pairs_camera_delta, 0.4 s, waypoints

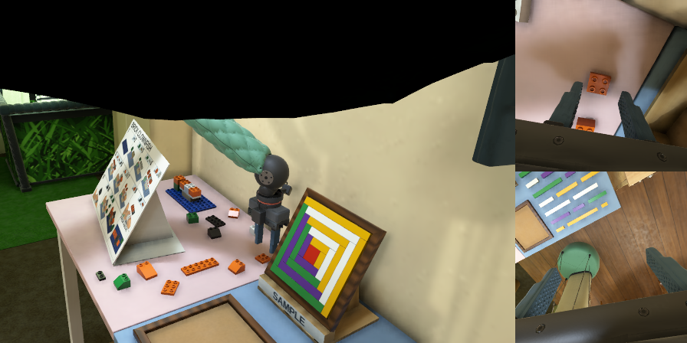R 90 -38 252, -7 92 38, 35 38 -86, 110. L 22 194 1177, -6 92 38, 66 32 -68, 47. Base. Camera 672, 6 -92 -38

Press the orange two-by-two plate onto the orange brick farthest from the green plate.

R: position x=+0 y=+0 z=+0 | L: position x=+0 y=+6 z=+4 rotation rx=+0.2 ry=-1.1 rz=-0.3 | base forward=+0 left=+0 turn_left=+0.0
